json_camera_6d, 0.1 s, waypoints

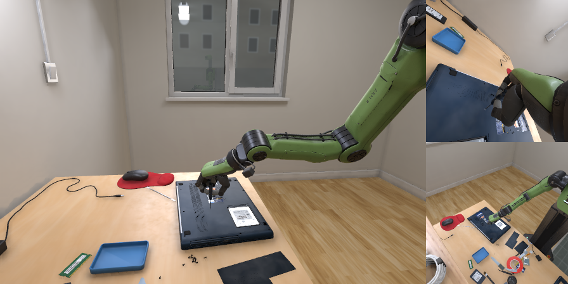R -7 165 713, -10 88 47, -96 -21 20, 0, tips 17 36 106, 19 57 108, 6 45 63, -10 43 56. Camera 1181, 1 -96 -27
{"arm": {"position": [-0.007, 0.165, 0.713], "rotation": [-0.275, 0.430, -0.860, -0.957, -0.211, 0.200], "gripper": 0.000, "thumb": [0.017, 0.036, 0.106], "index": [0.019, 0.057, 0.108], "middle": [0.006, 0.045, 0.063], "ring": [-0.010, 0.043, 0.056]}}

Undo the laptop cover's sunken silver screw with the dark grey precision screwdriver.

{"arm": {"position": [-0.007, 0.167, 0.711], "rotation": [-0.200, 0.470, -0.860, -0.973, -0.196, 0.120], "gripper": 0.000, "thumb": [0.020, 0.058, 0.093], "index": [0.023, 0.037, 0.093], "middle": [0.007, 0.045, 0.063], "ring": [-0.010, 0.042, 0.056]}}
